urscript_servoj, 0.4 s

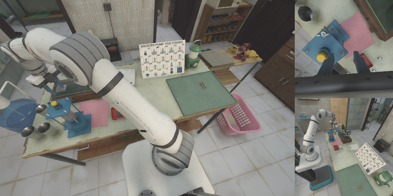R joints -46 39 69 0 72 -6, 510 466 334, 0 0 -100, 79 -61 0, 45. Torso joints 580. Base. Camera -7 129 801, 56 -17 -81, -30 -96 0
servoj([-0.8020, 0.6861, 1.1985, 0.0011, 1.2511, -0.1115])
rq_move(151)
set_torso([0.580])
set_base([0.000, 0.000, 0.0000])

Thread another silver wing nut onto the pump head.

servoj([-0.6630, 0.5729, 1.4456, -0.0007, 1.1232, -0.2279])
set_base([0.000, 0.000, 0.0001])
